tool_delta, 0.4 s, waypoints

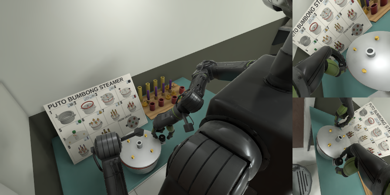R 40 547 407, 0 100 0, -99 0 11, 24, tips 15 20 124, 15 73 125, 7 44 74, -10 40 66, -21 39 60. L -159 545 338, 0 100 0, 45 0 -89, 16, tips 18 -31 124, 24 -60 125, 6 -63 126, -10 -42 59, -22 -41 53. Base. Camera 1470, -4 62 78, 100 6 0

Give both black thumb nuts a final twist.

R500500500500500501501t500500500i500500500m500500499r500500500l500500500 L500501502500500500497t498498500i499500500m501502499r500501504l501501503 B500501500
